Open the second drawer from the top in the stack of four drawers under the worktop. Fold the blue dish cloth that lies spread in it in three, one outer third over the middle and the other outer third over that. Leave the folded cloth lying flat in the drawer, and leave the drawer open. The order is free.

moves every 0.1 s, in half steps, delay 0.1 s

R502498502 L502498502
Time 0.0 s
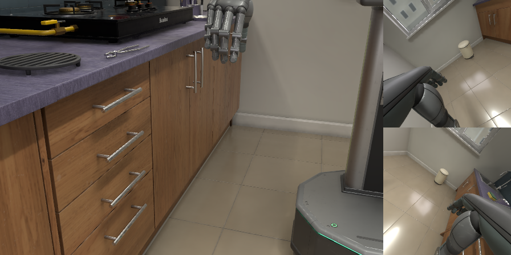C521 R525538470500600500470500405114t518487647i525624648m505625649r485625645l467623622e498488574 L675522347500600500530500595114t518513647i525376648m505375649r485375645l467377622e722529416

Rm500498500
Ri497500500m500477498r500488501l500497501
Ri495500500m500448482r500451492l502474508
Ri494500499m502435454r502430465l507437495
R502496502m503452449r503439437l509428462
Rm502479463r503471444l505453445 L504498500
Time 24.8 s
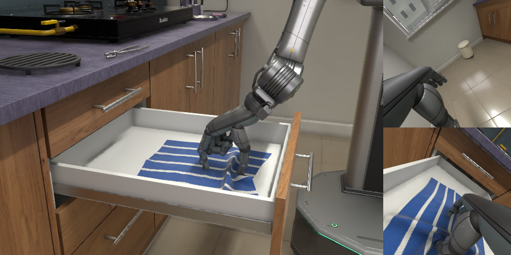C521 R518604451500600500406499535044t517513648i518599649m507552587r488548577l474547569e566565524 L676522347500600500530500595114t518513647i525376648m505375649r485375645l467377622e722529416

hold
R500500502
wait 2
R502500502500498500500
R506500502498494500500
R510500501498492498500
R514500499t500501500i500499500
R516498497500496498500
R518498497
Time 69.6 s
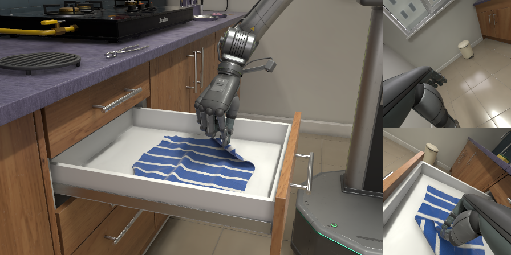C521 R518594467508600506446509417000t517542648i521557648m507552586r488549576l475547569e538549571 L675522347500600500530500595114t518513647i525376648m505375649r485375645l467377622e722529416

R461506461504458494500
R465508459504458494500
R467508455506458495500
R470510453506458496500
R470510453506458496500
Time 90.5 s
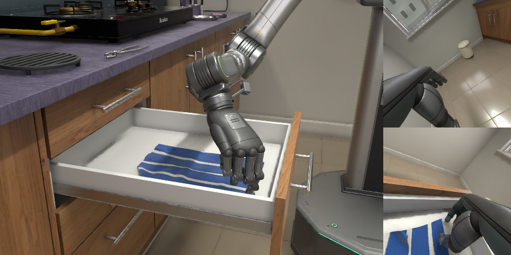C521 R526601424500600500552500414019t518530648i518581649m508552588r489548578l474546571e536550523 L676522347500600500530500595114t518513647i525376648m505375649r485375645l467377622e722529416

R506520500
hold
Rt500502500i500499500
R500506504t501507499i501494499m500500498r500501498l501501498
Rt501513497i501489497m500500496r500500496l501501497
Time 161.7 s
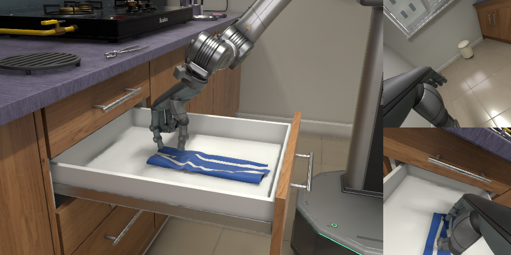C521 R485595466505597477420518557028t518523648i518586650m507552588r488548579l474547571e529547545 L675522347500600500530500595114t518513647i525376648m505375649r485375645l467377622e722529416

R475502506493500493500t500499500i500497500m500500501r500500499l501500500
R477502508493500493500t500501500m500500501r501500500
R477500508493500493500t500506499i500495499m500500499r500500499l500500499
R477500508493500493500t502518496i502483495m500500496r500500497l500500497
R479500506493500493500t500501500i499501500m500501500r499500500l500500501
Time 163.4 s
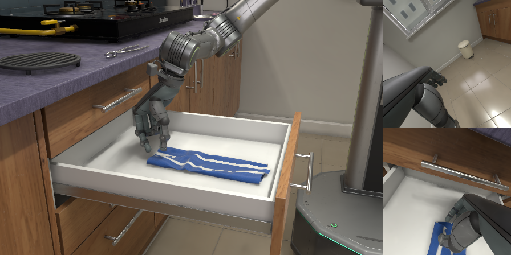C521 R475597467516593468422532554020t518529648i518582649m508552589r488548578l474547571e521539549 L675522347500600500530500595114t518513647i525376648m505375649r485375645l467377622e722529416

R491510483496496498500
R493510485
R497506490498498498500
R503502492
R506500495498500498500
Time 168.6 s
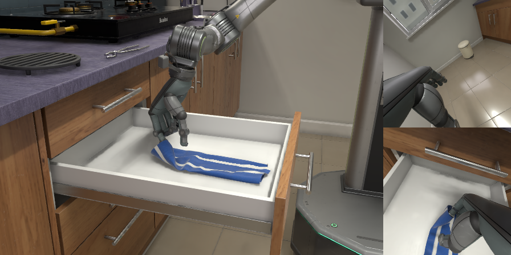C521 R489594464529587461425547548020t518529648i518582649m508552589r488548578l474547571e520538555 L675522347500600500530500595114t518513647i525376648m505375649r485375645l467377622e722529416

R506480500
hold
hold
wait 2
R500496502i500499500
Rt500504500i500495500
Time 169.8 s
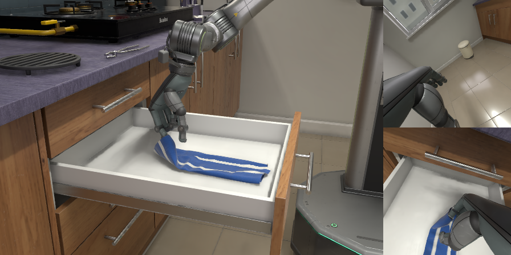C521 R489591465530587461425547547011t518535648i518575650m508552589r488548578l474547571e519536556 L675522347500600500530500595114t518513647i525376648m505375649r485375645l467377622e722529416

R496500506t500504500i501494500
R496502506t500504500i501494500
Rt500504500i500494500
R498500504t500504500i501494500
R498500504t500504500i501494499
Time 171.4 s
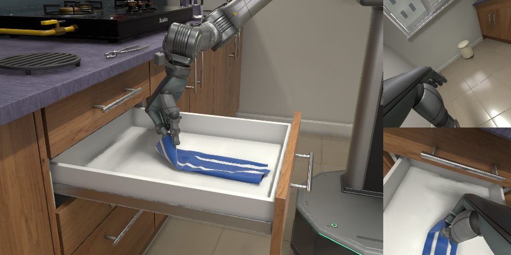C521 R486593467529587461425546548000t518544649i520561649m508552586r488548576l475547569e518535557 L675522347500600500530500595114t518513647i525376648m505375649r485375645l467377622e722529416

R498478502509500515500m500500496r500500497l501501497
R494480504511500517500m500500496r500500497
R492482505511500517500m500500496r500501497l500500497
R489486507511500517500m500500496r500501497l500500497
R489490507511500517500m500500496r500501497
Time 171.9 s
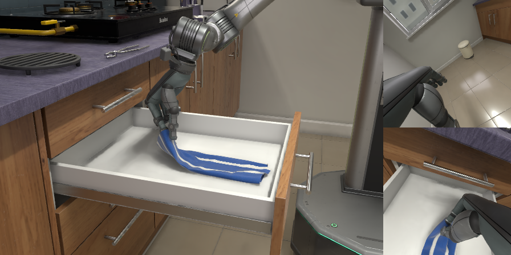C521 R484589467520592467421535550000t518545649i520561649m508552580r489548572l475548565e519537554 L675522347500600500530500595114t518513647i525376648m505375649r485375645l467377622e722529416

R490492505509500515500r499501497l500501497
R492494503507500513500m500501498
Rr499501498
R500496502m500502498r500502499l500501499
Rm500501499r500502499
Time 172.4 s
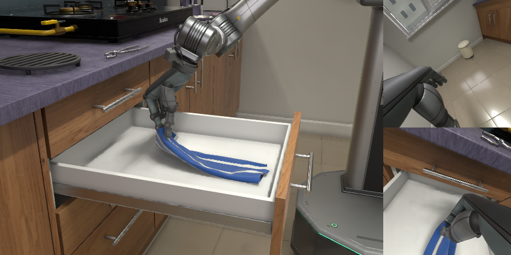C521 R481588469510596473418523552000t518545649i520561649m508553576r488549567l474549561e521539552 L675522347500600500530500595114t518513647i525376648m505375649r485375645l467377622e722529416

hold
hold
R500498502504492504500
R500500502505484506500
R500502502507476511500
R500502502509470513500
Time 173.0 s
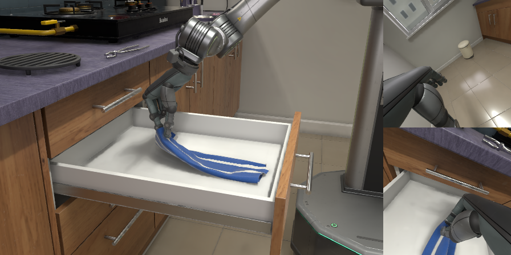C521 R481588469509597476414520548000t518545649i520561649m508554575r488551567l474550560e522540552 L675522347500600500530500595114t518513647i525376648m505375649r485375645l467377622e722529416

R500502504509466515500
R500500504511464515500
R500500504511464517500
R502502502511464517500
R502504504509464517500
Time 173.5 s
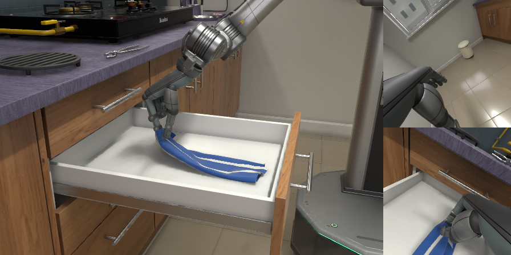C521 R480589470503599486403506523000t518545649i520561649m508554575r488551567l474550560e525542555 L675522347500600500530500595114t518513647i525376648m505375649r485375645l467377622e722529416

R500502504509464515500
R500500504509464515500
R500502504511464517500
R502502504511464517500
R502502504509466515500
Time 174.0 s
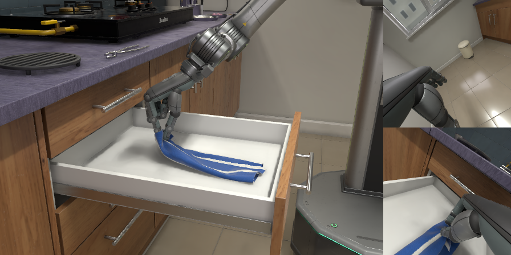C521 R479590471494600493400493495000t517545649i520561649m508554575r488551567l474550560e528544560 L675522347500600500530500595114t518513647i525376648m505375649r485375645l467377622e722529416

R502502504507470513500
R502502502505476510500
R502500502504486506500
hold
hold
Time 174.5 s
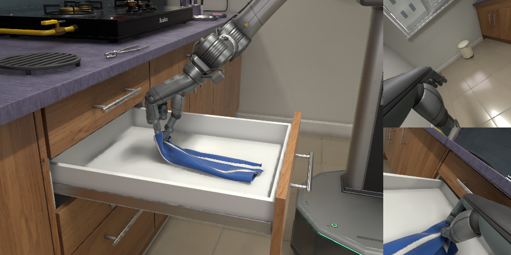C521 R479591471487599497404486476000t517545649i520561649m508554575r488551567l474550560e531545565 L675522347500600500530500595114t518513647i525376648m505375649r485375645l467377622e722529416

hold
R498500500498508498500
R496504500496518496500
R494506500495528492500
R492508499495534490500
R490510499493538489500
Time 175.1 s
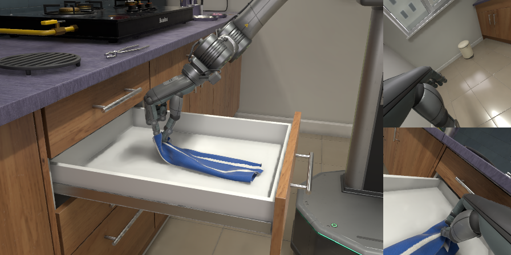C521 R478592471489599496402488484000t517545649i520561649m508554575r488551567l474550560e531546563 L675522347500600500530500595114t518513647i525376648m505375649r485375645l467377622e722529416

R490510497493540489500
R490512499493540489500
R490510497493536489500
R490512499493534489500
R490510497493530489500
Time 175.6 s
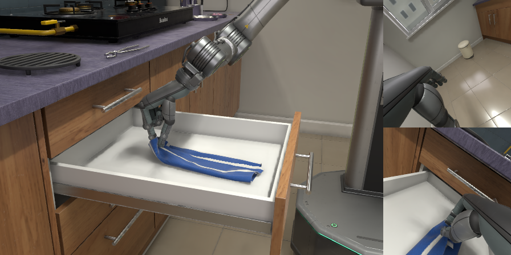C521 R476595471496600492401497515000t517545649i520561649m508554575r488551567l474550560e529546554 L675522347500600500530500595114t518513647i525376648m505375649r485375645l467377622e722529416

R488512499493528491500
R488510497493526493500
R488512497493524493500
R488510497493522493500
R490508497495520494500
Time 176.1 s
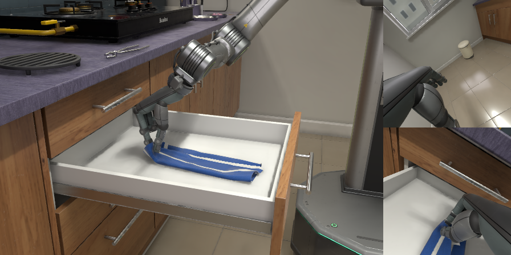C521 R473599469501599486407506536000t518545649i520561649m508554575r488551567l474550560e528545549 L675522347500600500530500595114t518513647i525376648m505375649r485375645l467377622e722529416

R492506499496516496500
R496504500498510498500
R500500500498504500500
hold
hold
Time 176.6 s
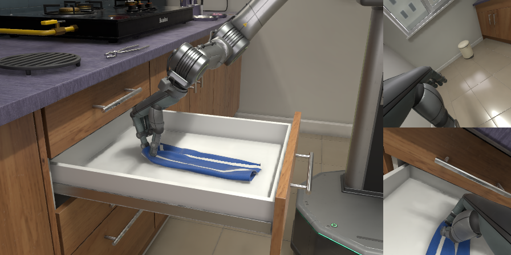C521 R472601469503599483412510546000t518545649i520561649m508554575r488551567l474550560e527545546 L675522347500600500530500595114t518513647i525376648m505375649r485375645l467377622e722529416

hold
Rt501513496i502488496m500500501r500500501l500500501
R502496500t501505497i501498498m500499506r500497503l501499502
R504496498t500495499i499510500m500501509r500499506l501498505
R506496498t500493499i498517501m500499511r500498507l501497508
R506496496t500492499i497520500m500499509
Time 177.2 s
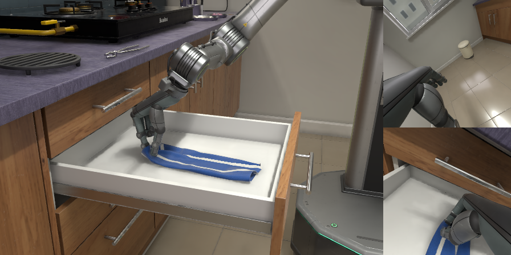C521 R472601468503598483412510546000t518543648i520563650m508553582r488549571l474548564e527545546 L675522347500600500530500595114t518513647i525376648m505375649r485375645l467377622e722529416

R506496496t500495500i499508499m500499505r500500502l500499505
R506496496i500500499r500500502
R508498499r500500502l500500502
R506498498m500499500r500500502
R506496498t500498500i500502500r500500502
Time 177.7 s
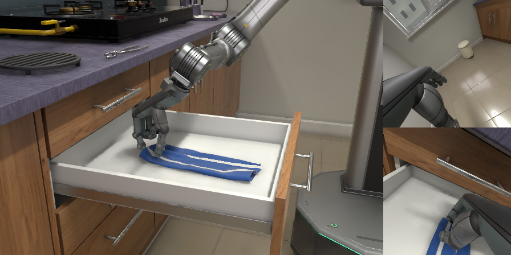C521 R473601468503599483412510546010t518536648i518575649m508552588r488549576l474547571e527545546 L675522347500600500530500595114t518513647i525376648m505375649r485375645l467377622e722529416

R504494498504500506500t500494500i499506500l501500500
R502490500505500510500t500493500i499507500r500499502
R502488502509500517500
R500484504511502519500
R502482506511504519500i500501500
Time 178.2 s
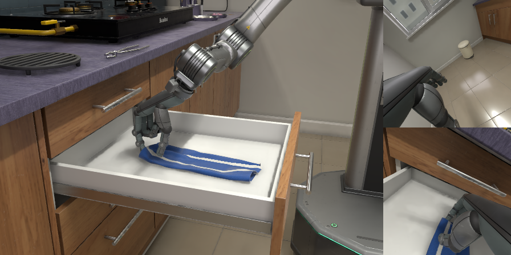C521 R473599468496599487411502546019t518530648i518582649m508552588r488548579l475547571e529547544 L675522347500600500530500595114t518513647i525376648m505375649r485375645l467377622e722529416

R503480508507506515500
R505480514503506510500
R508484521500508504500
R512490527494510500500
R514492531488510495500
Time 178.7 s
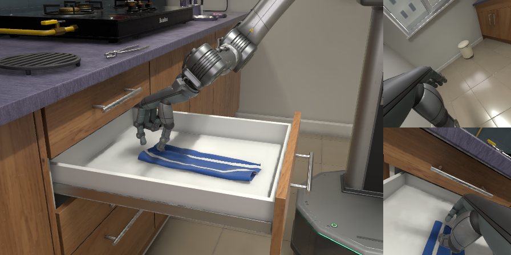C521 R473596471487599491414493550020t518529648i518582649m508552588r488548579l475547571e532549544 L675522347500600500530500595114t518513647i525376648m505375649r485375645l467377622e722529416

R515496535487510491500
R515496537485510489500
R515498533487508489500
R512498527489508491500
R509498517
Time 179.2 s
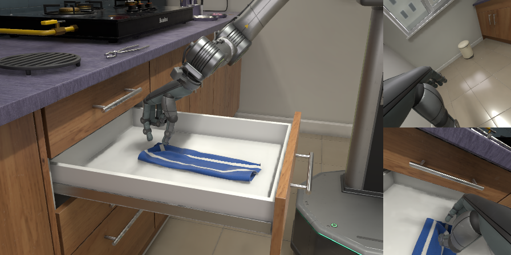C521 R477595478492598481418504557020t518529648i518582649m508552588r488548579l475547571e529546554 L675522347500600500530500595114t518513647i525376648m505375649r485375645l467377622e722529416

hold
hold
hold
R500504502494504496500t500504500i500497500
R500510504487508489500i500496500
R497516508483510485500t500501500i500500501
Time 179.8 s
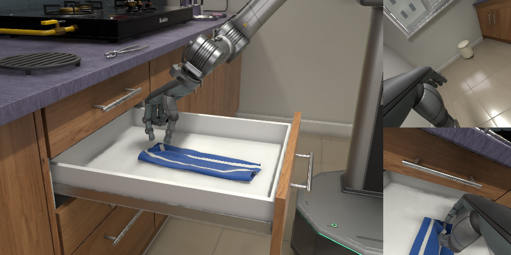C521 R477596479494597478419508558019t518530648i518582649m508552588r488548579l475547571e528545557 L676522347500600500530500595114t518513647i525376648m505375649r485375645l467377622e722529416

R497518508481512482500t500505499i500496499m500500499r500500499l500500499
R497518508481512484500t500501500i500499500m500501500r499500500l500499500
R498516506483510485500t500502499i500496499r500500499l500499500
R500510504489508489500t501504499i501494499m500500498r500500498l500500499
R504504500493504493500t500499500i499500500m500500501r500500501l500501500
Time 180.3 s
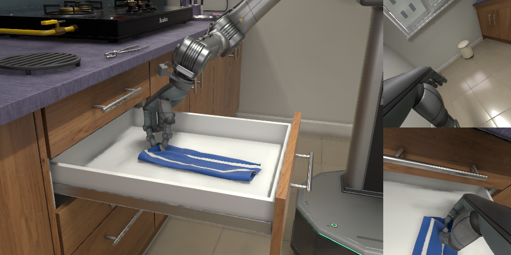C521 R477600480503594466427526563013t518534648i518578649m508552588r488548578l475546571e524540562 L675522347500600500530500595114t518513647i525376648m505375649r485375645l467377622e722529416

R506500496t500501500i500499500m499500500r500500501
R506500496498500498500t500504499i500497499m500500499r500501499l501500499
R508498495498500498500t500498501i500501501m500500501r500501500l501500500
R508498495498500498500m500500501
R511498493498500498500i499503501r500500501l500500501
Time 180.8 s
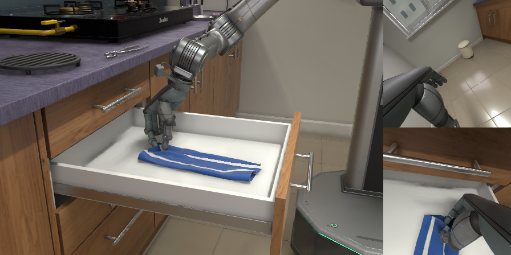C521 R478601479506592462429531563008t518538647i519574648m508552587r488548577l475547570e524540563 L675522347500600500530500595114t518513647i525376648m505375649r485375645l467377622e722529416

R511498493498500498500
R511496493496500498500
R510496495
R508496497
R506496496498498498500
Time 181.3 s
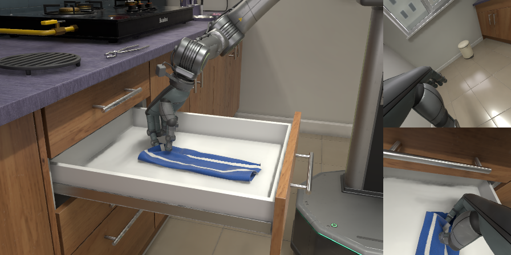C521 R480601477508592460430533563013t518534648i518577649m508552588r488548578l475547571e524540562 L675522347500600500530500595114t518513647i525376648m505375649r485375645l467377622e722529416

hold
hold
R502498500
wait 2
Rt500505500i501496500
R500498502502500502500t500506500i501495500
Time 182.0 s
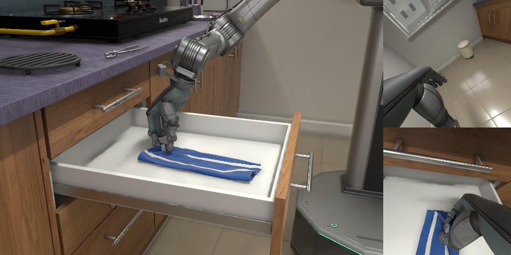C521 R481601476509591460429534562013t518534648i518577649m508552588r488548578l475547571e524540562 L675522347500600500530500595114t518513647i525376648m505375649r485375645l467377622e722529416

R500498504t500506500i501495500
R500498504502500502500t500505500i500495500
R498498504502500502500t500505500i500495500
R498500504502500504500t500505500i500495500
R498500504502500504500t500505500i501494500
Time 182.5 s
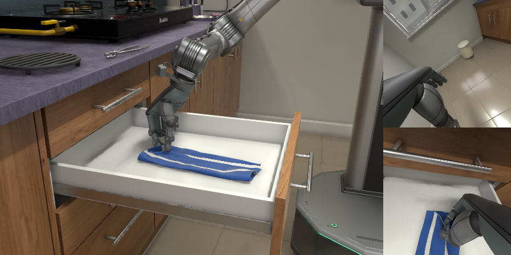C521 R480601477508592461429533562002t518541648i519570650m507552588r488548578l475547571e525541562 L675522347500600500530500595114t518513647i525376648m505375649r485375645l467377622e722529416

R500500504504500504500t500505500i501494500
R498498506t500505500i501494500
R498498504t500505500i501494499
R498498506502502502500t500507499i501493498
R498498504502502504500t500509499
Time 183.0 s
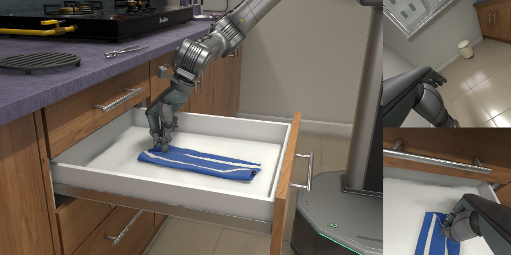C521 R479602478506593463428530563000t518546649i520564650m507552588r488548578l475547571e525541562 L675522347500600500530500595114t518513647i525376648m505375649r485375645l467377622e722529416

R498498504502500504500t500507498
R500498502502500502500t501511496i502488496m500500497r500500497l500500498
Rt501515495i502484495m500500496l501500497
Rt501515495r500500496
Rm500500496r500500497l501501497
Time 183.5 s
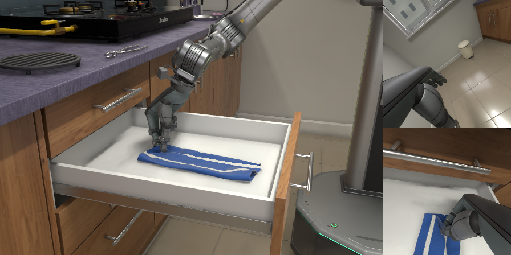C521 R478602478504593464428528564000t518547649i520564650m507552586r488548576l475547569e526542561 L675522347500600500530500595114t518513647i525376648m505375649r485375645l467377622e722529416

R500496502502498502500m500500496r500500497l501501497
R500492502504494504500r500500497
R500486502507490507500i502486495m500500496r500501497l500500497
R498480504513484509500m500500496r500501497
R498478506515478511500r500501497l500500497
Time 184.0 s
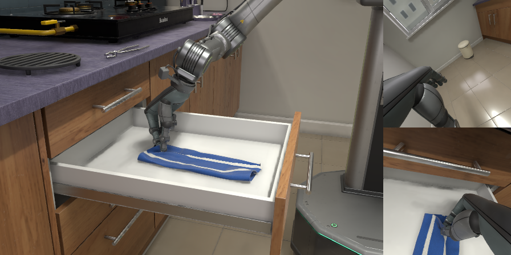C521 R478601479503594466426525562000t518546649i519562650m507552580r488548572l475548565e526542561 L675522347500600500530500595114t518513647i525376648m505375649r485375645l467377622e722529416

R497480508517474513500m500500497r500501497l500501497
R495484510519472514500m500501497
R495490514519470514500r499501498
R493496515519468514500m500501498r499501498l500501499
R495500516517468511500r499502499
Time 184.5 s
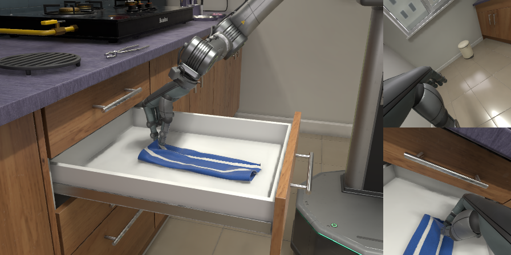C521 R477598481499598480413509548000t518547649i519563650m507553575r488550568l474549561e527543561 L675522347500600500530500595114t518513647i525376648m505375649r485375645l467377622e722529416

R495502514513472509500
R495504512509478507500
R495506510506484502500
R498508506504488500500
R498506504
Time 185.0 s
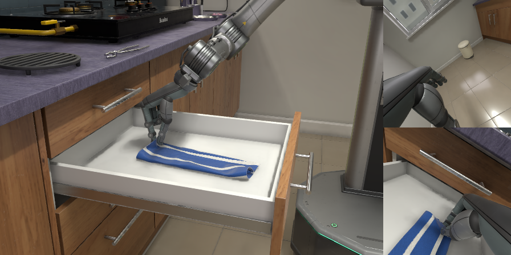C521 R475599484496599490405500530000t517546649i519563650m508553574r488551567l474549560e529544565 L675522347500600500530500595114t518513647i525376648m505375649r485375645l467377622e722529416

hold
R502500502
R502498500498500500500
hold
hold
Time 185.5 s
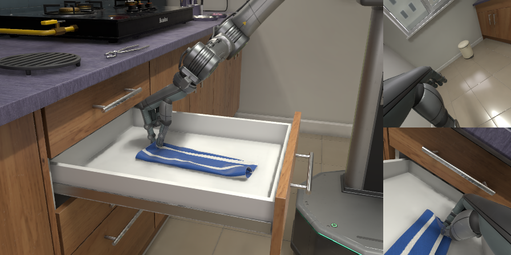C521 R475601485497599490404500527000t517546649i519563650m508553574r488551567l474549560e529544566 L675522347500600500530500595114t518513647i525376648m505375649r485375645l467377622e722529416

hold
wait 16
R502496502502500506500t501514495i502488496m500500501l500500501
R502496502505500512500t501504497i501498498m500499506r500498505l501499504
R502494500507500519500t501493498i499509499m500499511r501496507l501497509
R500494500506500523500t500490499i498513499m500501509r500498506l500499506
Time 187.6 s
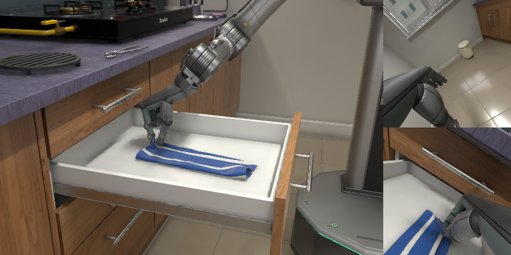C521 R474600485493599491404495527000t517546649i520563650m508552578r488550569l474549563e530545565 L675522347500600500530500595114t518513647i525376648m505375649r485375645l467377622e722529416

R500494500506500527500t500488500i498514500m500500508l500499503
R500494500508500527500t500493500i499508500m500499504r500500502l500500502
R500494500506500525500t500498500i500502500m500499503r500500502
R500496500506500521500r500500502
R498496502505500514500r500500502l501500502
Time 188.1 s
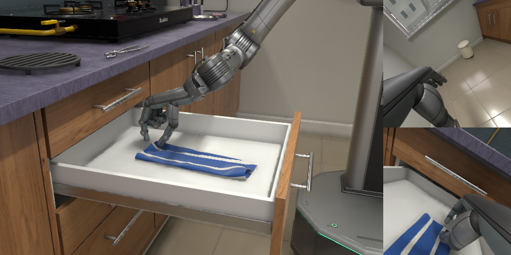C521 R473599485474597496406476526011t518535648i518576649m508552588r488548575l474547569e538551563 L676522347500600500530500595114t518513647i525376648m505375649r485375645l467377622e722529416

R498498502503500512500r500500503
R494498504501500510500
R494498505503500510500
R490498505503500512500
R490498505503500512500
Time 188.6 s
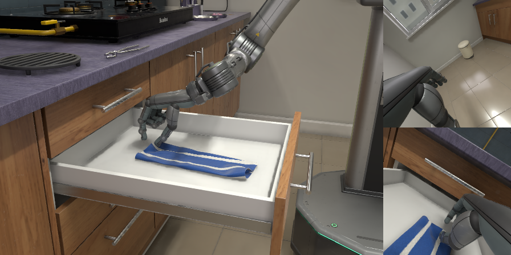C521 R471599485466594499409467525011t518535648i518576649m508552588r488548578l475547571e542554562 L675522347500600500530500595114t518513647i525376648m505375649r485375645l467377622e722529416

R490498505503500510500
R490498505501500508500
R492500505501500508500
R494500504
R498502502
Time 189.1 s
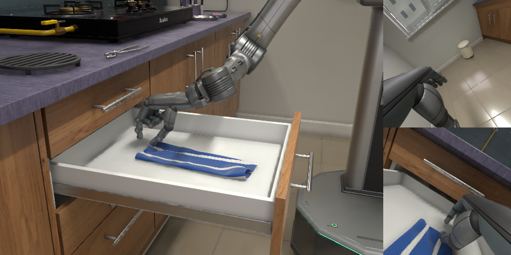C521 R468600486459591501412460524011t518535648i518576649m508552588r488548578l475547571e543555561 L675522347500600500530500595114t518513647i525376648m505375649r485375645l467377622e722529416

R500502502500500502500
R502504502
R502504502
R504494500
R506484498
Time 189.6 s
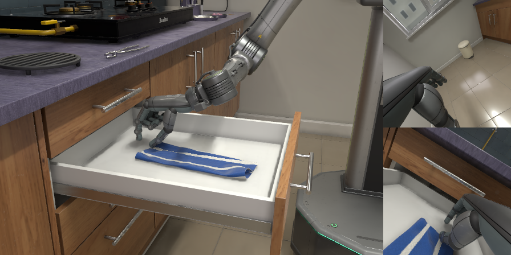C521 R468601487458591501412459524011t518535648i518576649m508552588r488548578l475547571e544556561 L675522347500600500530500595114t518513647i525376648m505375649r485375645l467377622e722529416

R512474495498502496500
R519470491499502492500
R527466484495504488500
R532468478493506483500t500497500i499503500
R532468474492510477500t500494500i499506500
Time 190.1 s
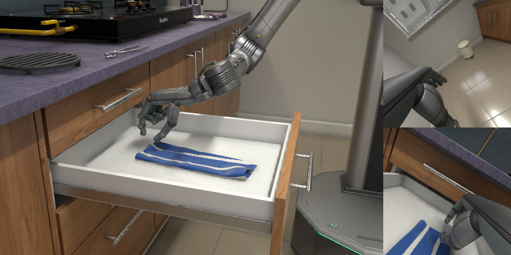C521 R472595484463593500410465527011t518535648i518576649m508552588r488548578l475547571e542555561 L675522347500600500530500595114t518513647i525376648m505375649r485375645l467377622e722529416

R530468472490512471500t500492500i499508500
R526468470489514467500
R525468468487514465500i500504500
R521468468487516467500
R521470470487516467500
